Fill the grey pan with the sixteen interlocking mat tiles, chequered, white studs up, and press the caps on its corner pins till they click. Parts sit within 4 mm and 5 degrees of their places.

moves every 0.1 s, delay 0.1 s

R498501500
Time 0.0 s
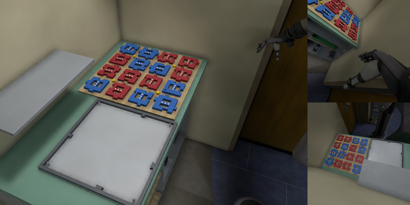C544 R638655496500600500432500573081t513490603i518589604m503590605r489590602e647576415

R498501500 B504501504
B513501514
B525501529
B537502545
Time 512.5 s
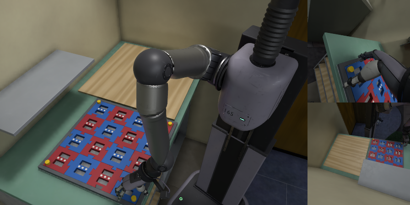C544 R482694339500600500401500488081t513491604i520589604m505585605r492534556e495580359

Rm500503500
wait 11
R498504500t500511501i500490501m500493500
R498507500t500516501i500485501m500488500
R498510500499499500500t500514501i500486501m500488500
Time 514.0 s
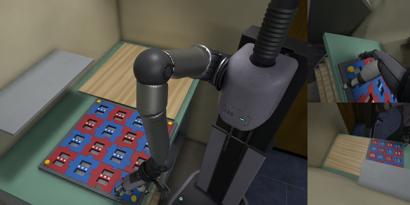C544 R482694339500600500401500488075t512496604i520583605m505585605r492534556e494580359

R499512500t500512500i500488500m500488500
R498511499t500513500i500488500m500488500
R498510499t500512500i500489500m500488500
R498509499t500505500i500495500m500488500
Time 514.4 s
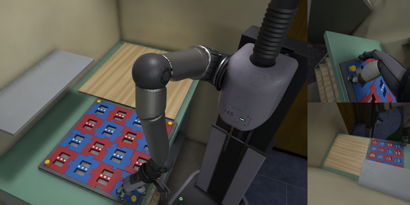C544 R481697339500600499401500487042t512513605i520566606m505569605r492534556e493583359

Rt500503500i500496500m500495500
R498505499t500499500m500500499
Rt501507499i499494499m500498499r500500499
Rt501515496i499491498m500493498r500500497
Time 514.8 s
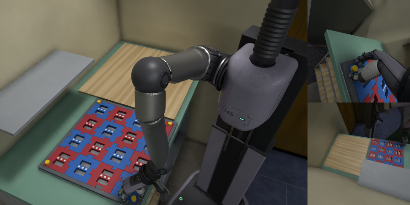C544 R481699339500600499401500487032t512516605i520561606m505562605r492534556e493584358

Rt502520495i499490498m500491498
Rt500496501i500504501m500500501r500500501
Rt500492502
Rt500494502i501503501m500498502
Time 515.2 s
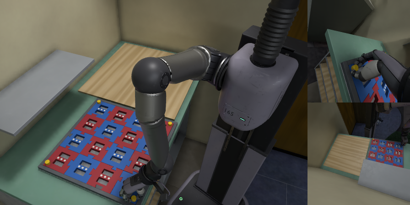C544 R482699339500600499401500487020t513524604i519555605m505557604r492534554e493584358

Ri501500500
Rt500499500m500495500
Ri500501500m500494500
R500503500t500502500i499500500m500498500
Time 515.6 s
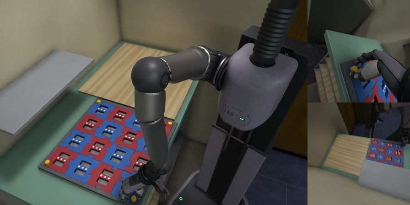C544 R481699339499600499401499487023t513520605i520557605m505554606r492534555e493584358

Rt500507499i499497500m500498499r500500499
Rt500509498i500496499m500498498r500500497
Rm500497498
Rt500506499i500498500r500500498
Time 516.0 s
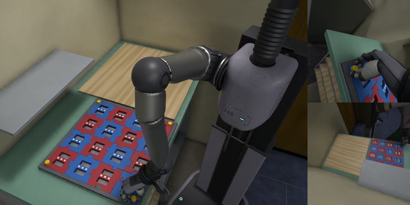C544 R482699339500600499401500487016t513525604i520554605m505551604r492534554e493584358

Ri500499500m500499500r500500498
Rr500500498
R498501499t501506499i500499500m500498500r500500498
R498500499i500499500r500500498
R498499499r500501498
R497499499t500506499i500498500m500497500
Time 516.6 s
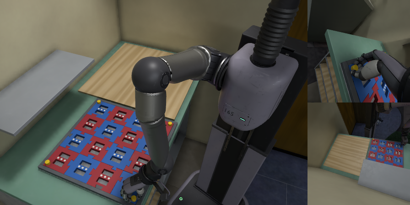C544 R482698339500600499401500487013t513526604i520552605m505550605r492534550e493584358

Rt500507498m500497499r500501499
hold
Rt501508498m500497499
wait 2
R498500499
R498499499
hold
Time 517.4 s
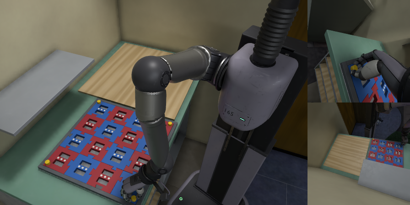C544 R482698339500600499401500487013t513525604i520551605m505550605r492535549e493584358

R498499499
R498499499
Rm500497498
hold
hold
